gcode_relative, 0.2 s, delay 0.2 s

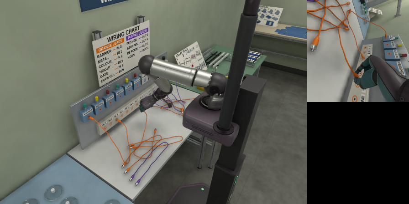R 544 -23 109, 59 -8 -80, 15 99 1, 1, tips 12 35 124, 16 58 126, 7 45 63, -10 43 56, -22 42 51. Base. Camera -252 930 1055, 49 -66 -58, -81 -59 0

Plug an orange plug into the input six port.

G91 G1 X18.5 Y0.6 Z-10.4 A0.4 B0.1 C0.4 S0.0
M100 (thumb) -1.6 -13.8 6.9
M100 (index) -3.1 12.9 6.8
M100 (middle) 0.0 0.0 -0.9
